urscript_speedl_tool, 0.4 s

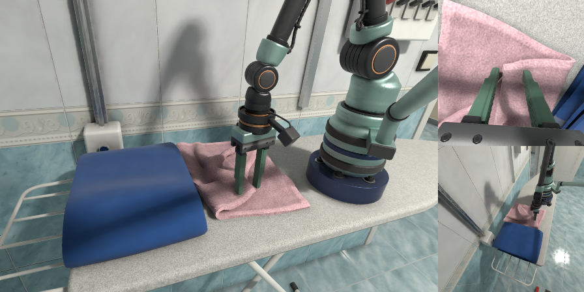R 80 333 449, 1 100 0, -86 1 -51, 37. Camera 1244, 2 47 88, 100 -5 0

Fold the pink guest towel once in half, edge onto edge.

speedl(in_tool([0.000, 0.001, 0.014, 0.00, 0.00, 0.00]), a=5)
rq_move(137)
